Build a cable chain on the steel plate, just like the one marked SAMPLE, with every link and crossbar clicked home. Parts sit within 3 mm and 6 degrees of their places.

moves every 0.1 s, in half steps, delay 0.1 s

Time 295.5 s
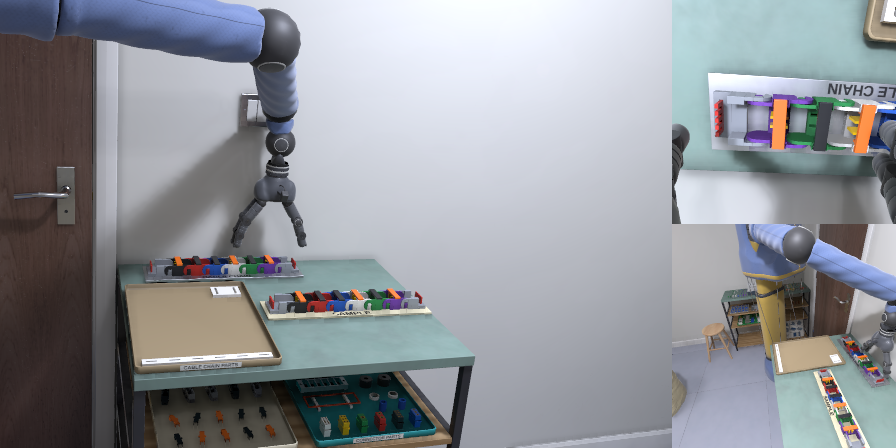C517 R474659717496600501405497469152t500411677i515587678m485587679e472523618

R447496477500548500500t500508499i500489499m500490499e510516480
R433496471499564498500t500507499i500489499m500489499
R422496467499574498500t500507500i500489500m500489500
R416498463499578498500t500507500i500487500m500488500
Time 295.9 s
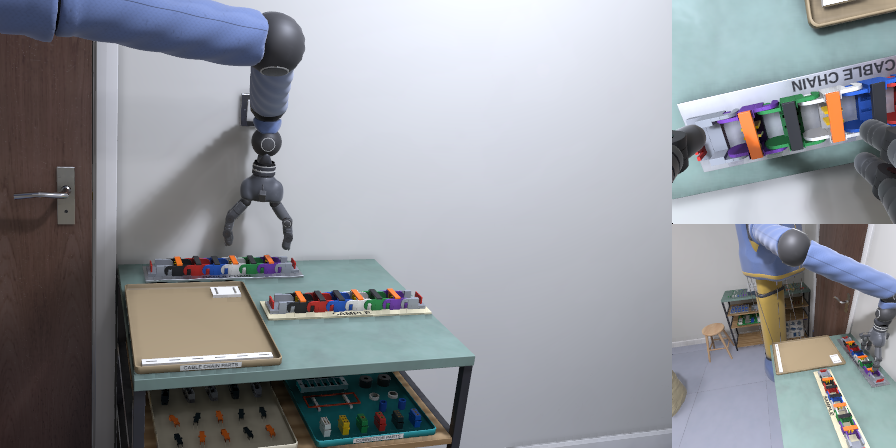C517 R465658713498600501400498502124t500424677i515571678m485571678e474525613

R418494465500580500500t500507500i500487500m500487500e509530476
R418496465498580501500t500508500i500488500m500488500e503528488
R419496466498580501500t500509500i500488500m500488500
R420502471497578500500t500509500i500495500m500495500
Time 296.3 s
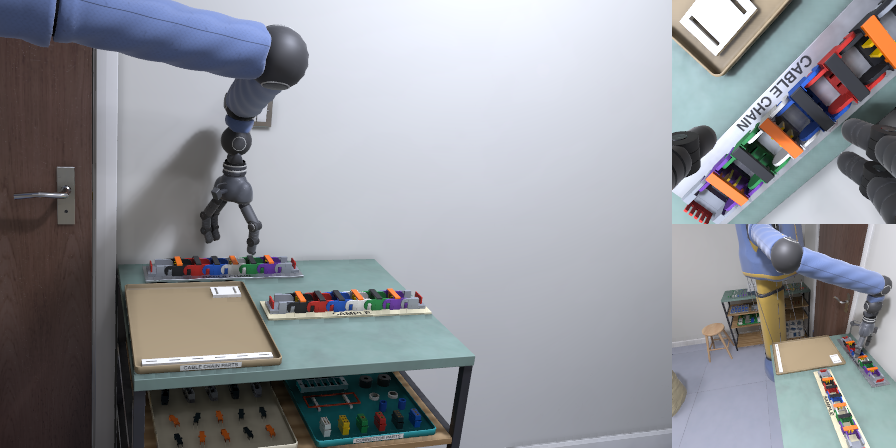C517 R448658705500600502418499557100t500433677i515556678m485556678e477531608

R420508481497572500500t500509500i500495500m500495500
R431524492498560501500t500510500m500497500
R449540499498546501500t500510500e480538520
R467540503498526501500t500505500i500493500m500493500
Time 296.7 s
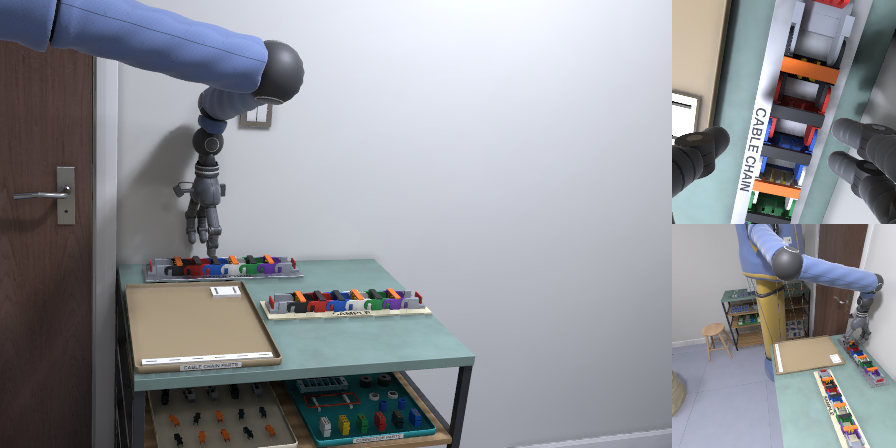C517 R432660701501600501457499590082t500444677i515548678m485549678e475539608

R480526507500512500500i500499500m500499500
R491512504t500507499i500496500m500495500
Rt500502500i500503500m500502500
hold
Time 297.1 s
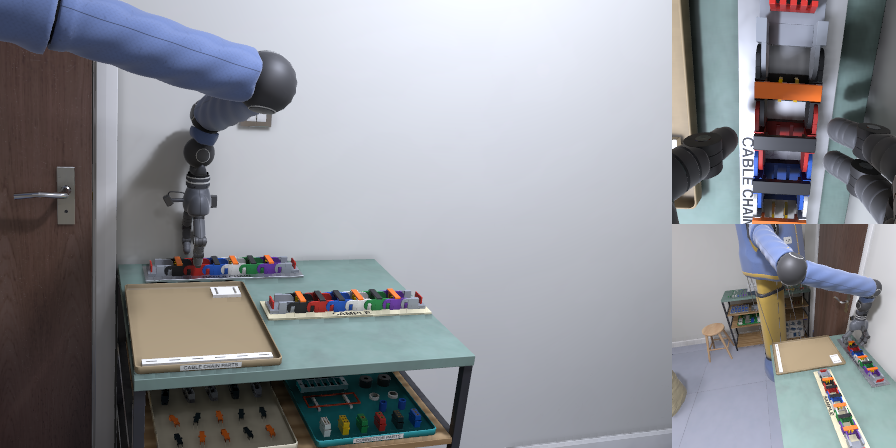C517 R428667702501600500469500595071t500451677i515545678m485545678e472543611

R497496500500500500500t500498500
R496498501
R496508501
R494516502
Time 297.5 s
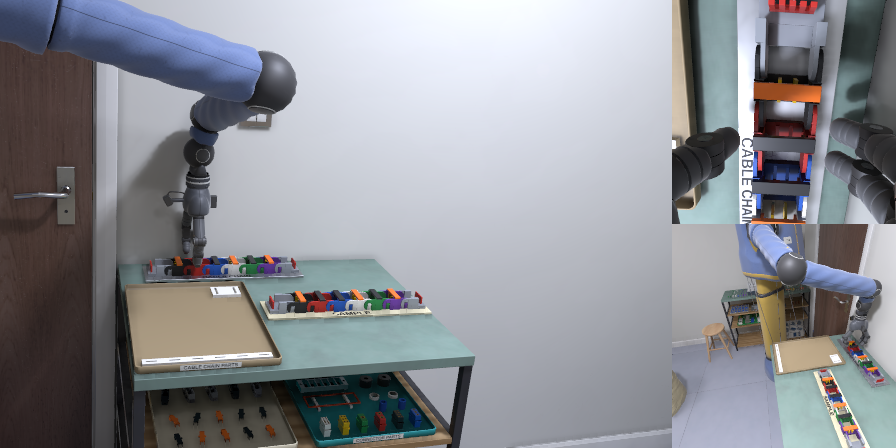C517 R428667702500600500469500595073t500452677i515547678m485547678e472543611

R496522501
R497520500
hold
R498502497
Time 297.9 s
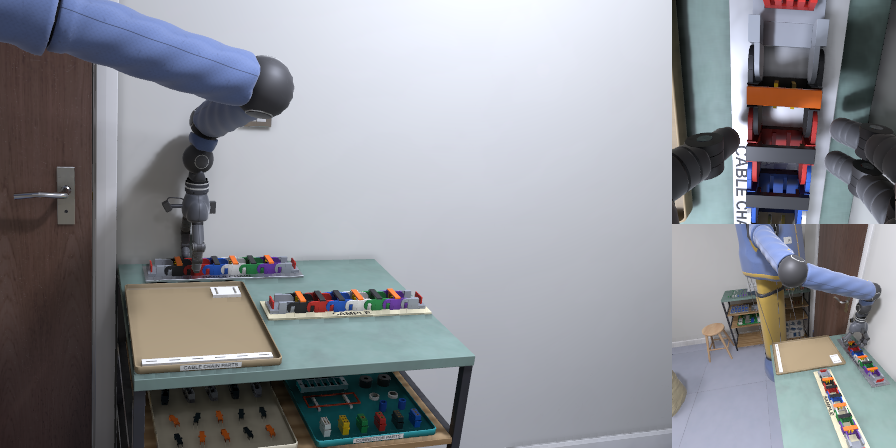C517 R427672703500600500469500595073t500451677i515547678m485547678e471546612

hold
hold
Rt500504500i500496500m500496500
Rt500505500i500495500m500495500
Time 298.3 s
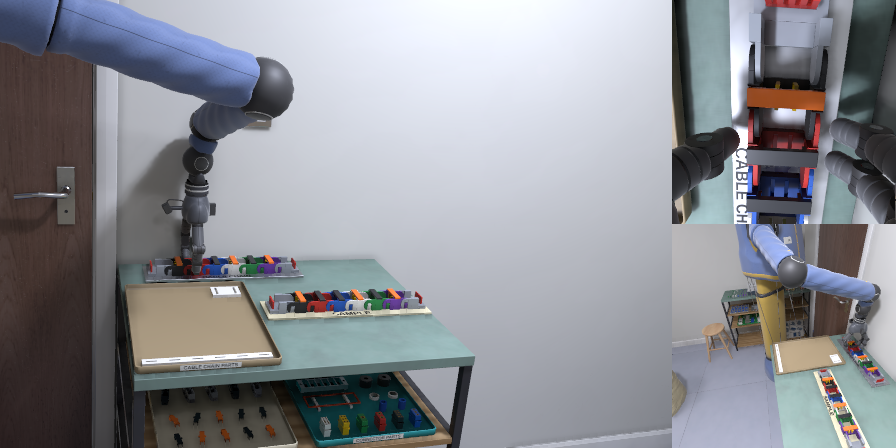C517 R427672702500600500469500595073t500452677i515547678m485547678e471546612

Rt500505500i500495500m500495500
Rt500505500i500495500m500495500
Rt500505500i500495500m500495500
Rt500505500i500495500m500495500
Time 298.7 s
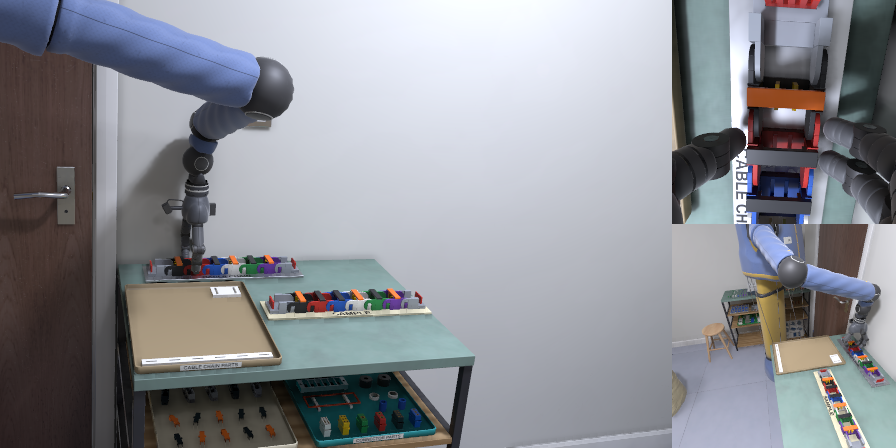C517 R427672702500600500469500595061t500458677i515541678m485541678e471546612

Rt500505500i500495500m500495500
Rt500499500i500495500m500495500
Rt500501500i500499500m500499500
R497496500t500504499i500498499m500498499
R497494500t500508498i500497499m500496499
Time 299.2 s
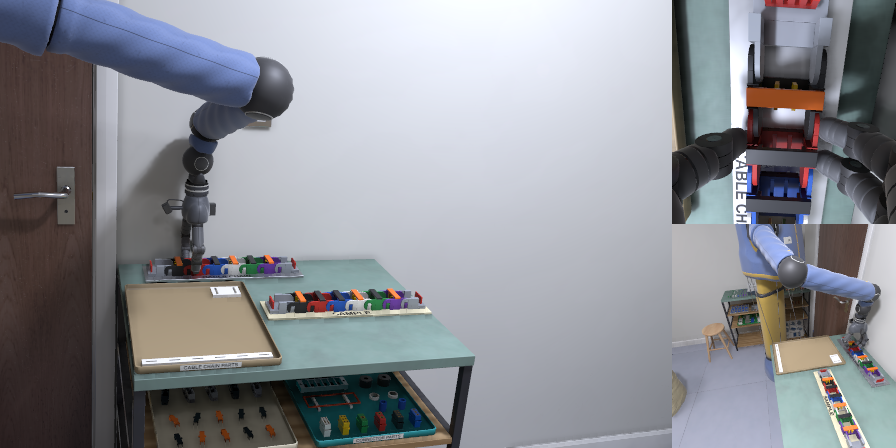C517 R427672702500600500469500595055t500459677i515537678m485537678e471546612

R497492500
R497490500t500507499
R497490500i500496499
R496490501
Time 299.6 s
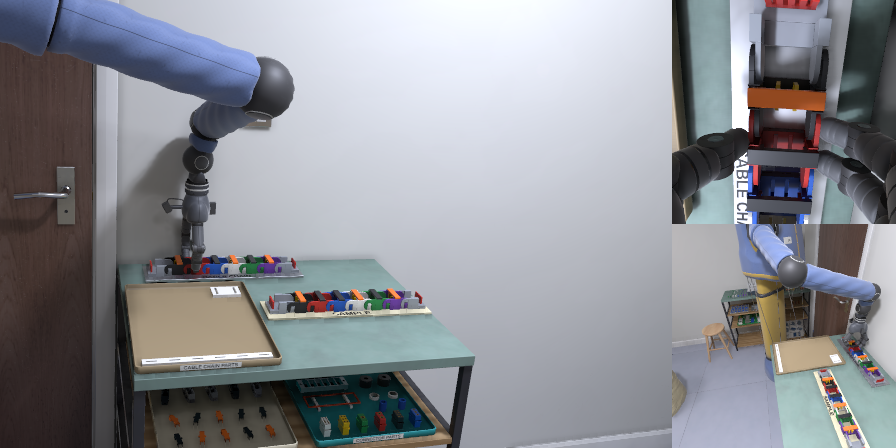C517 R427671702500600500469500595053t500461676i515537678m485537678e471546612

hold
hold
hold
hold
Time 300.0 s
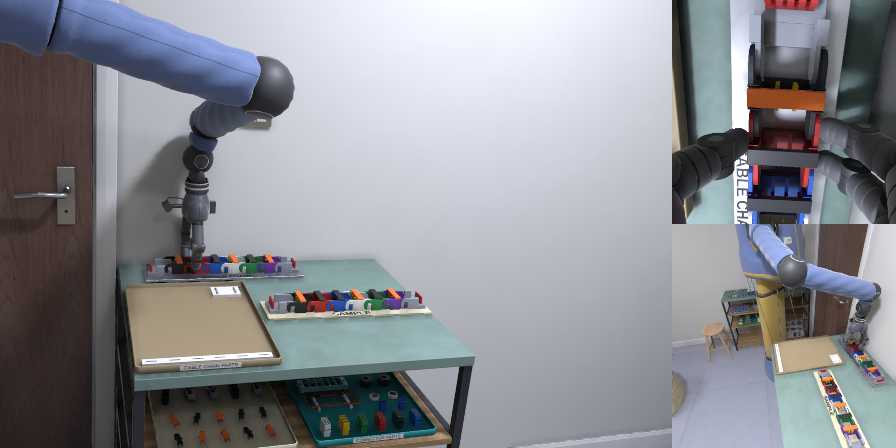C517 R427671702500600500469500595053t500461677i515537678m485537678e471545612

R496498498
R496500498
R496502498
hold
R496502498
hold
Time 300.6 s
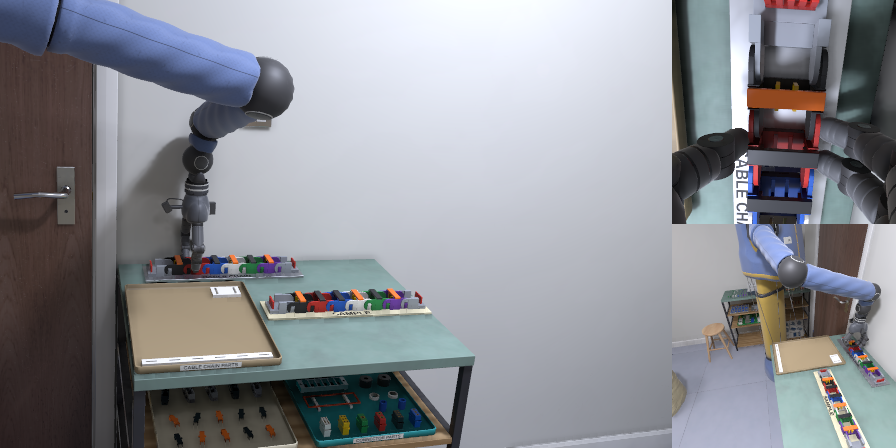C517 R427672702500600500469500595053t500461677i515537678m485537678e471546612

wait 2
Rt500503500i500498500m500498500
Rt500499500i500499500m500499500
Rt500499500i500502500m500502500
Rt500497500i500503500m500503500
Rt500497500i500504500m500504500
R497498500t500492500i500508500m500508500
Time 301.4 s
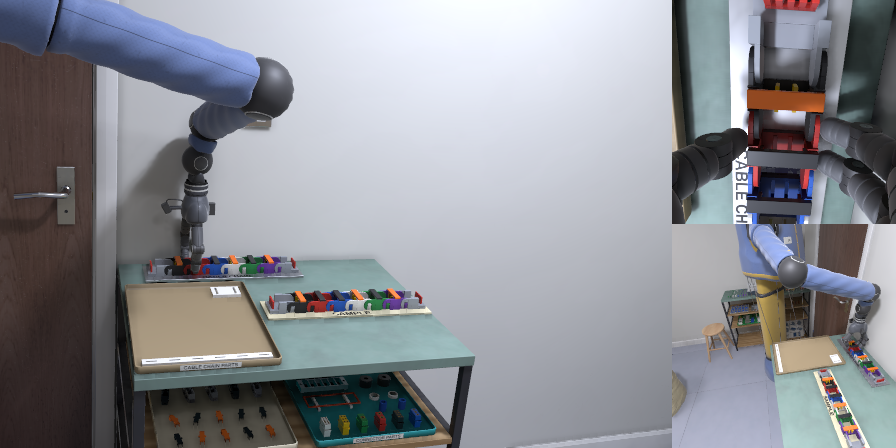C517 R427672702500600500469500595058t500458677i515539678m485539678e471546612

Rm500508500
Ri500505500
hold
Rm500501500
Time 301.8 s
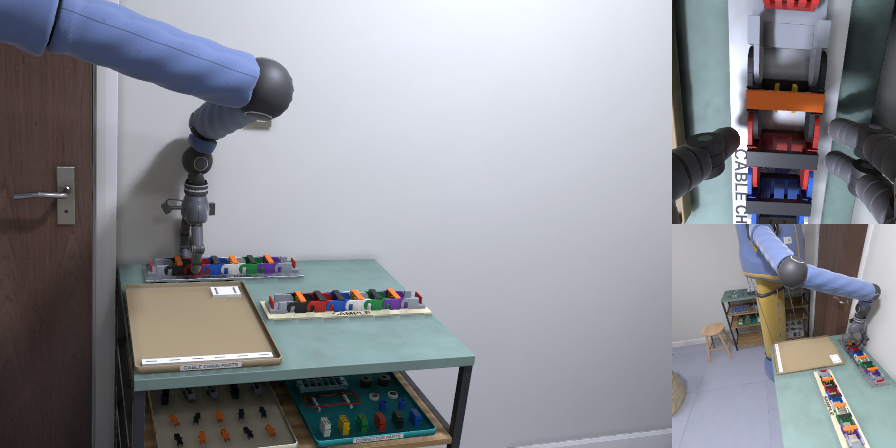C517 R427672702500600500469500595073t500451677i515546678m485547678e471546612

R492496496i500501500
R482496493
R467496490
R453496485
R451496485
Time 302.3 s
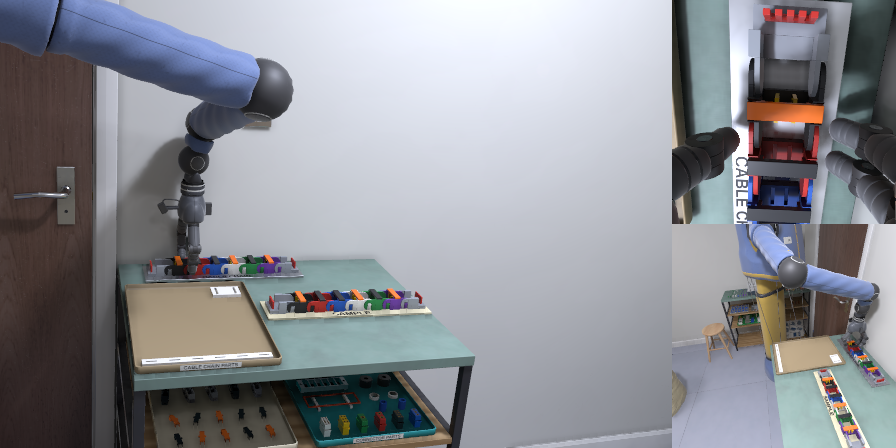C517 R424672701500600500469500595073t500451677i515547678m485547678e470547612

R462498486
R476498491
hold
hold
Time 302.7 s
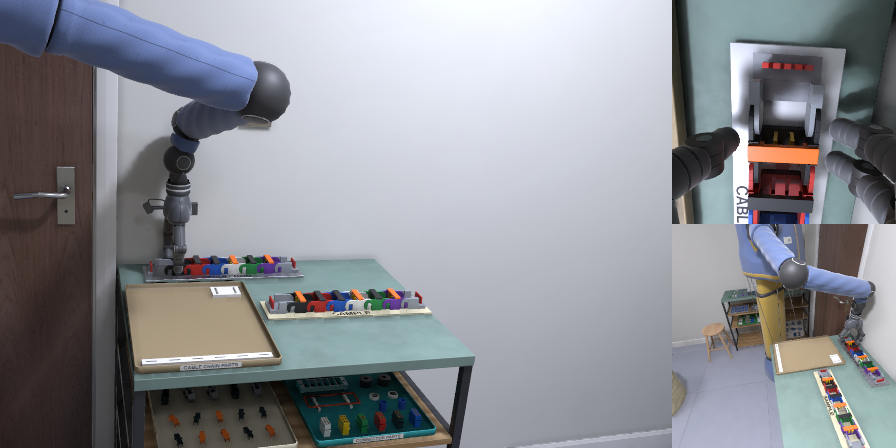C517 R416672699501600500469500595073t500451677i515547678m485547678e469548613

hold
hold
hold
R496498501
Re499496506
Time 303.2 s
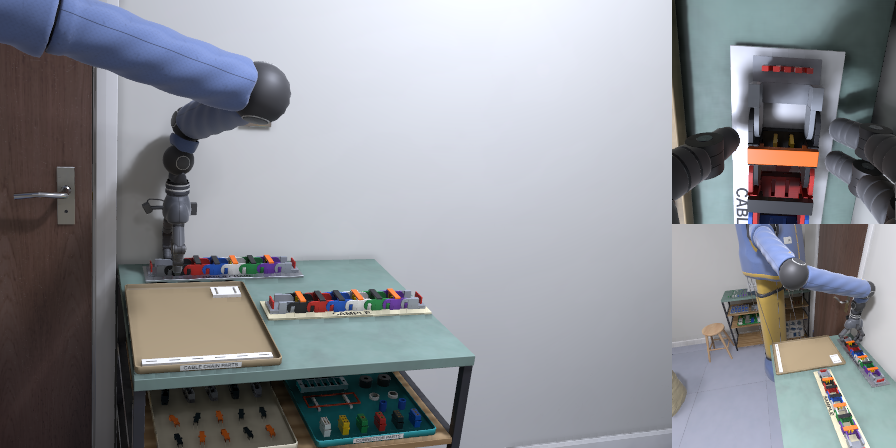C517 R416672699500600500469500595073t500451677i515547678m485547678e469548613

hold
hold
R497496500
Rt500504500i500496500m500496500
Rt500505500i500495500m500495500
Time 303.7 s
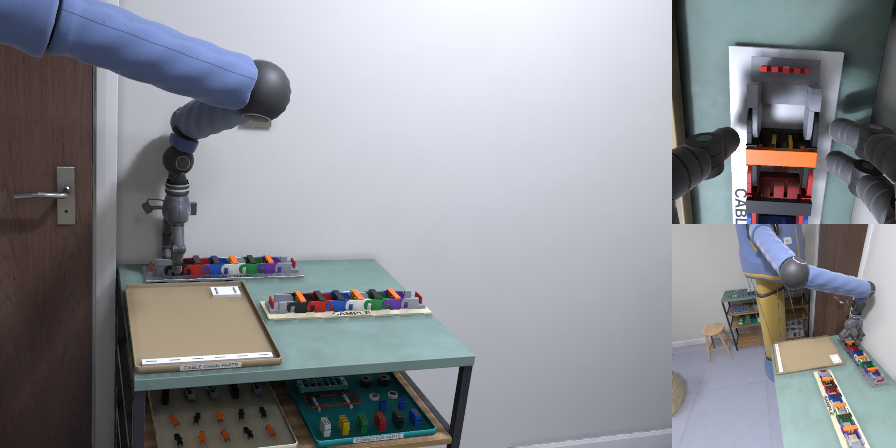C517 R416672699500600500469500595073t500451677i515547678m485547678e469548614

Rt500505500m500495500
Rt500505500i500495500m500495500
Rt500505500i500495500m500495500
Rt500505500i500495500m500495500
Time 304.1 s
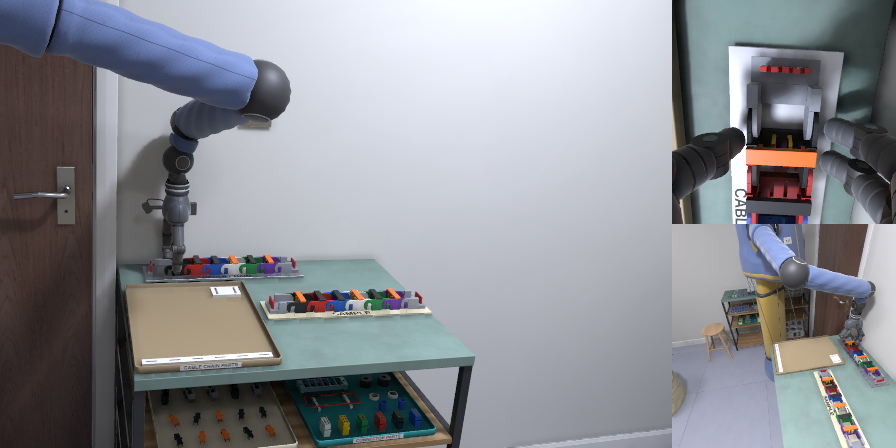C517 R416672699500600500469500595063t500457677i515542678m485542678e469548614

Rt500501500i500495500m500495500
Ri500495500m500495500
Ri500495500m500495500
Rt500504499i500499500m500498499
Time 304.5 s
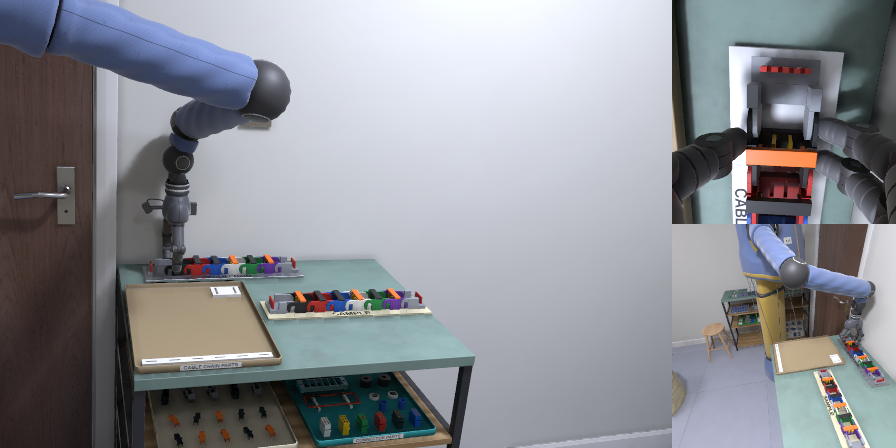C517 R416672699500600500469500595055t500458677i515536678m485536678e469548614

Rt500510498i500497499m500496499
Rt500514497i500494498m500493498
Rt500513497i500492498m500492498
R497498500t500513497i500491498m500491498
R497500500
R499502498
R499504498m500491498
R499504498
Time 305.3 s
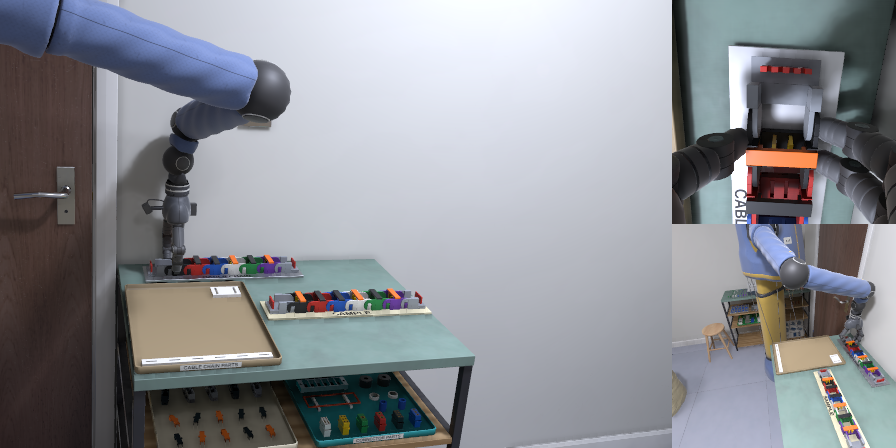C517 R416672699500600500469500595052t500461676i515536678m485536678e469548613

hold
hold
R497500500
R497498500
R498496501
R498494501
hold
R497494500
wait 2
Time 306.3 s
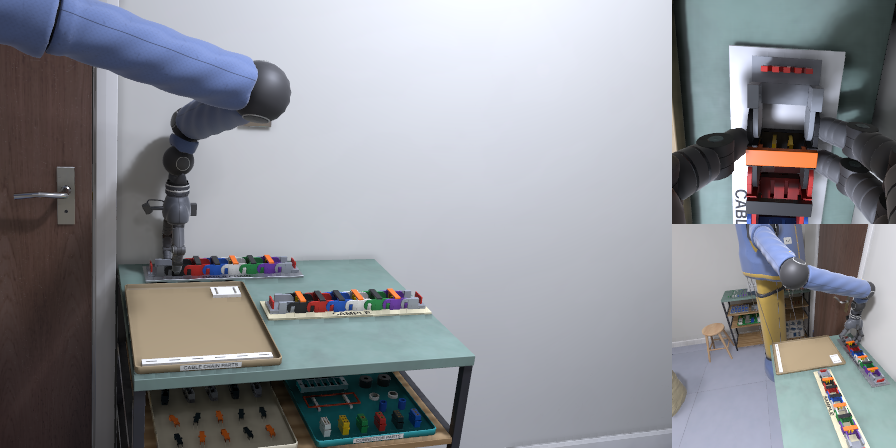C517 R416673699500600500469500595052t500461676i515535678m485536678e469548613

hold
hold
R498492501
hold
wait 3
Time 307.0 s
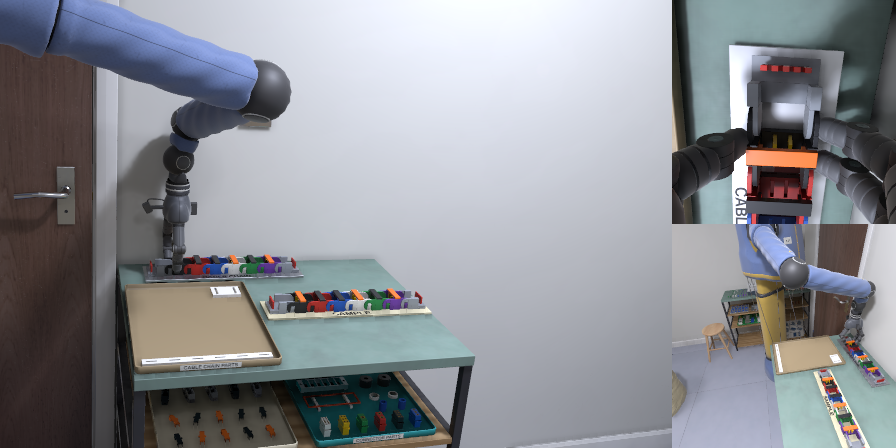C517 R416672699500600500469500595052t500461676i515535678m485536678e469548613

R497494500
hold
R497498500
R497504500
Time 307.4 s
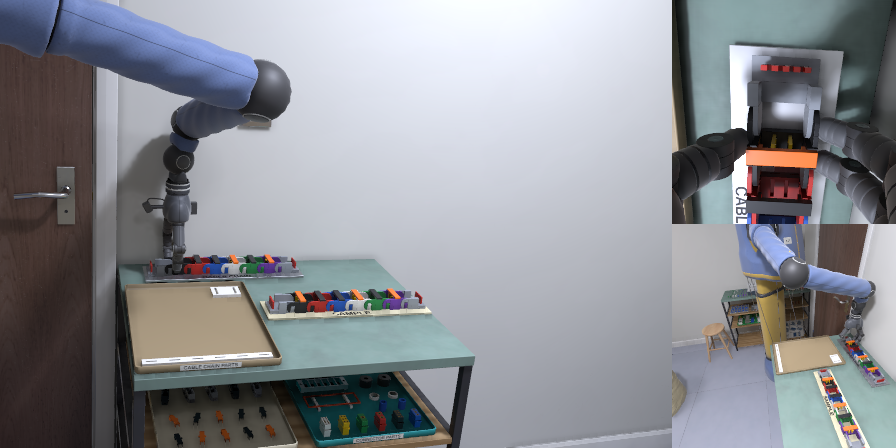C517 R416672699500600500469500595052t500461676i515535678m485536678e469547613

R497508500
R497506500
R499506498
hold
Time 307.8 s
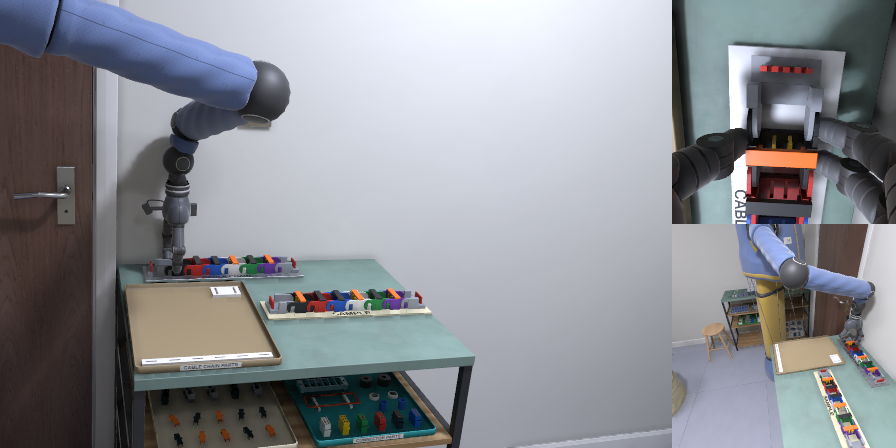C517 R416673699500600500469500595052t500461676i515535677m485535678e469548613

hold
R500500500
R500496500
R500494500
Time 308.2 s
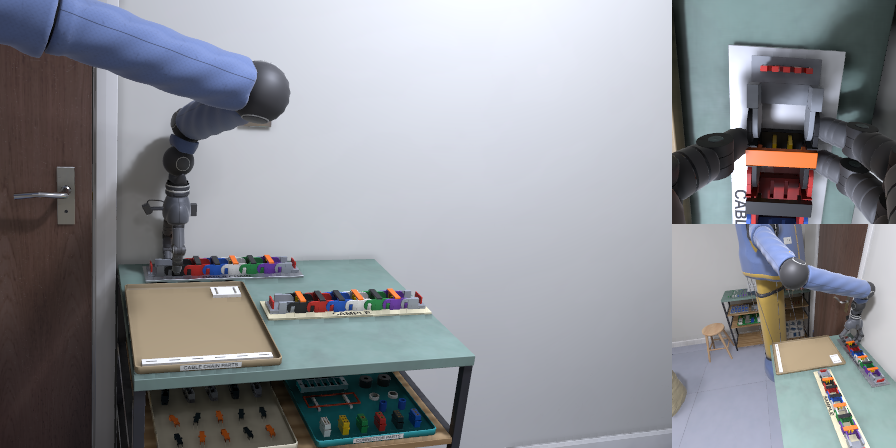C517 R416673699500600500469500595052t500461676i515535677m485535678e469548613

R500492500
hold
hold
R498494501t500506499i500496499m500495499
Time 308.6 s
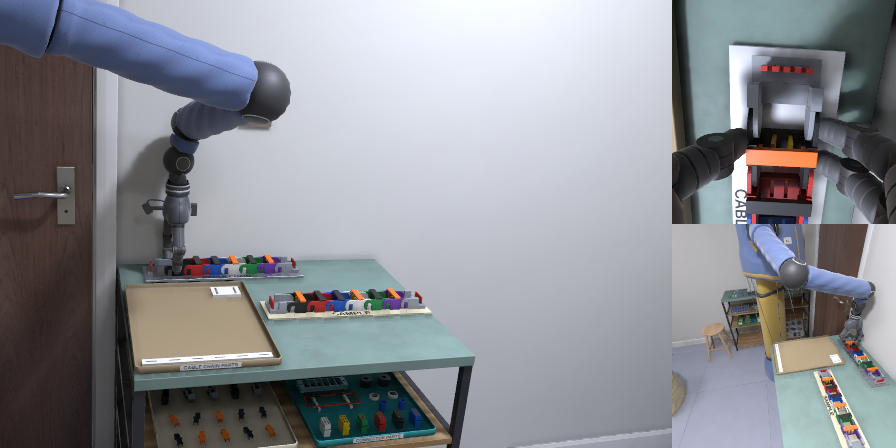C517 R416673699500600500469500595052t500461676i515535678m485535678e469548613

R498496501t500499500i500499500m500499500
R498490501t500499500i500502500m500502500
R499482498t500498500i500503500m500503500
R497470500t500497500i500504500m500504500
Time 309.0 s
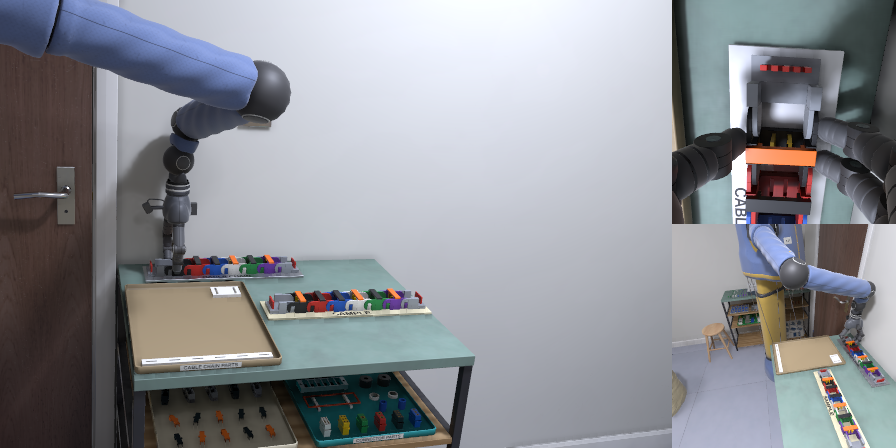C517 R416672699500600500469500595056t500458676i515537678m485537678e469548613

R498460497t500492500i500509500m500509500e508458507
R503438488t500494500i500509500m500509500e517432502
R509414478e525428486
R509400476e526440475
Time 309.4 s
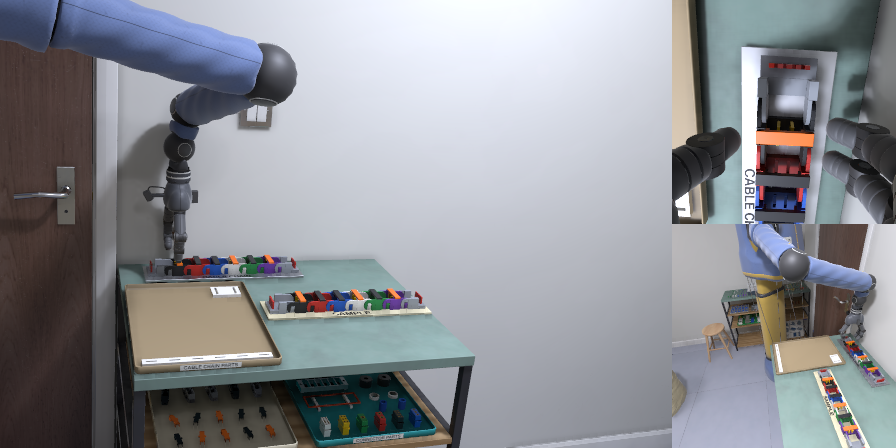C517 R417661698501600501469499595071t500452676i515545678m485545678e472539614

R506398478e521444479
R503418488e514440492
R498446497e503444508
R496472501e500462507
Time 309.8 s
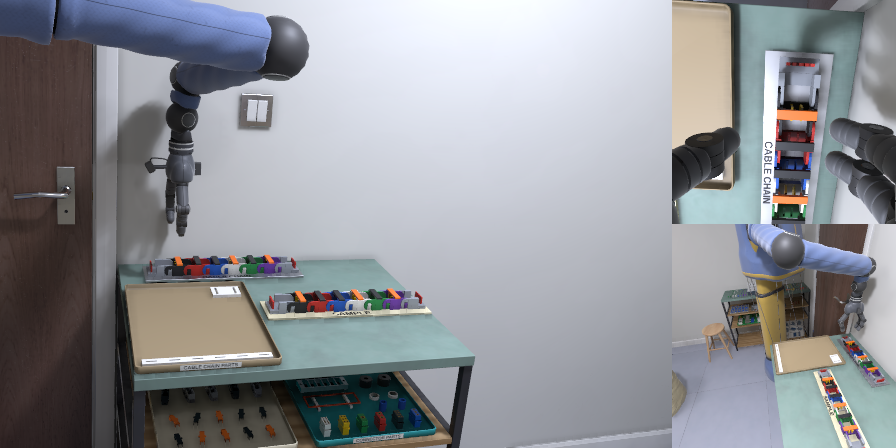C517 R418643694501600501469499595073t500452676i515547678m485547678e476526609

Re498484507
hold
hold
hold
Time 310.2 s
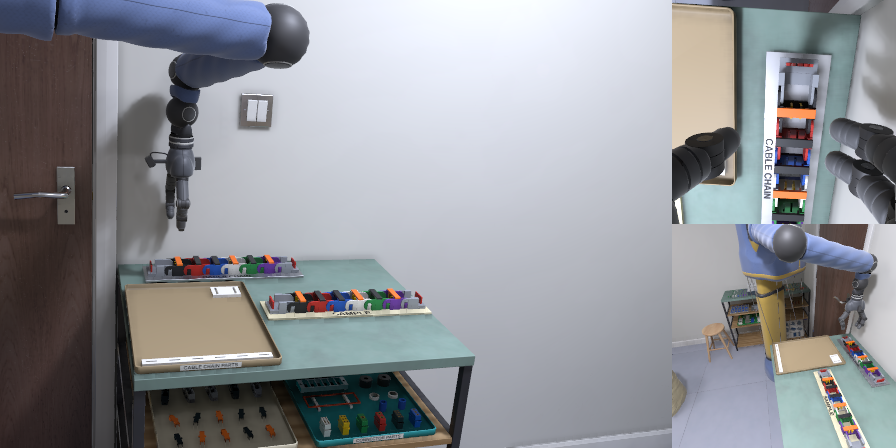C517 R418641694501600500469500595073t500452676i515547678m485547678e476521611

hold
hold
R496500498
hold
hold
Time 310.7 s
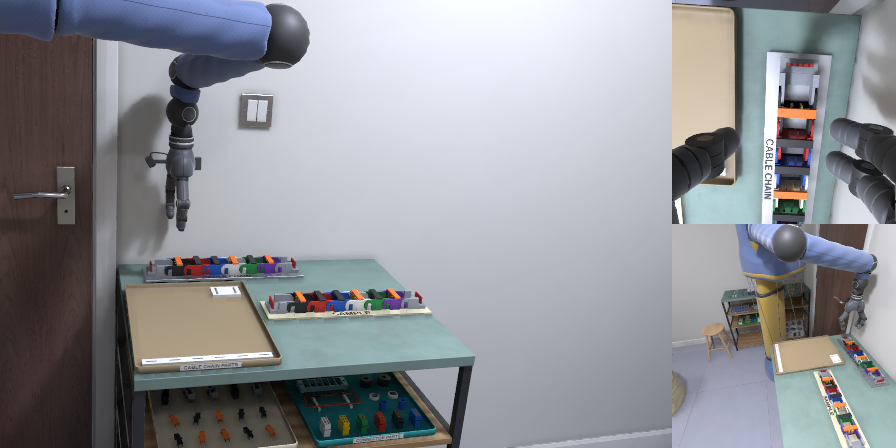C517 R418642694500600500469500595073t500452676i515547678m485547678e476521611

hold
R505498504500492500500e500490503
R514498509498482501500e498480507
R531496514497468500500e495464514
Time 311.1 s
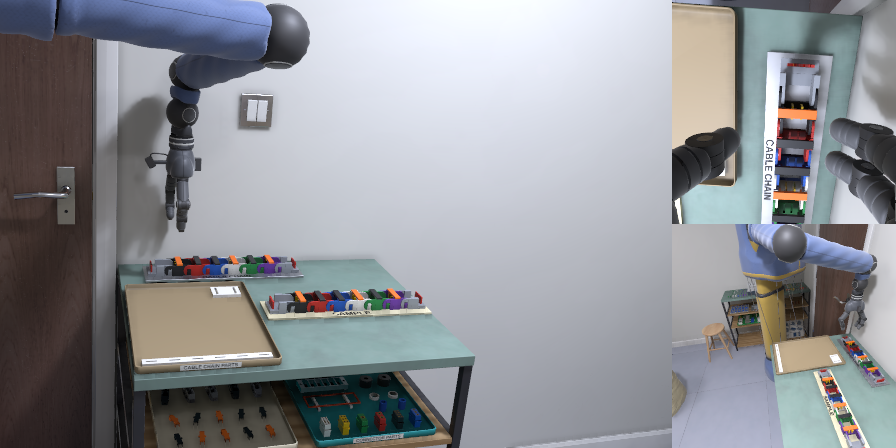C517 R419642694500600500467500594073t500452676i515547678m485547678e476520611

R548496516497454500500e497464510
R564498521496438498500
R578494523496426498500
R581498524496422498500e496472511
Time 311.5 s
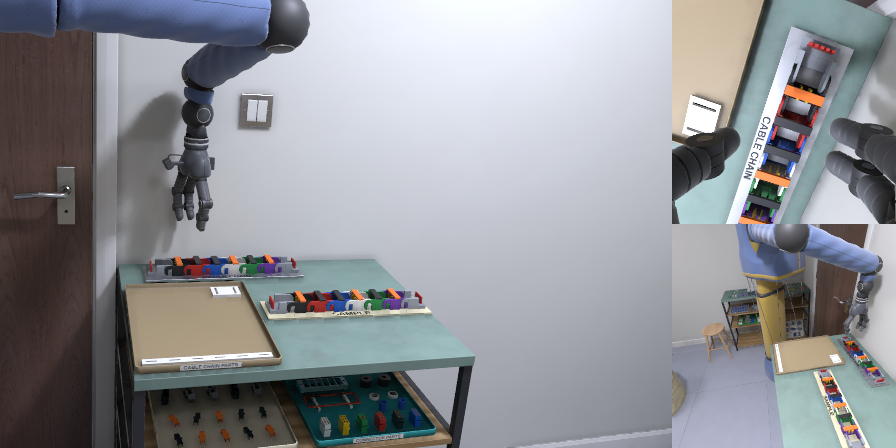C517 R429642698501600498438502579073t500452676i515547678m485547678e475513613

R581498521496422495500
R579500521496424495500
R575504519498426494500
R576514520498426494500e496500508
